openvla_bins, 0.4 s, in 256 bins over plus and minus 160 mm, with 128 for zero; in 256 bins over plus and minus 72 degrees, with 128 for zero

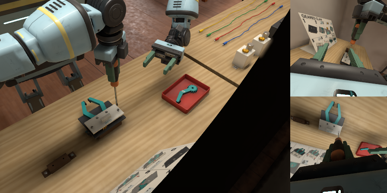R -95 -69 683, -2 68 73, 29 -70 65, 29. L 36 -101 757, -48 64 -60, -88 -36 31, 66. Base. Camera 688, 2 -68 -74

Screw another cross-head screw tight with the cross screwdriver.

129 133 135 129 87 84 0 128 128 128 128 128 128 153 128 128 128
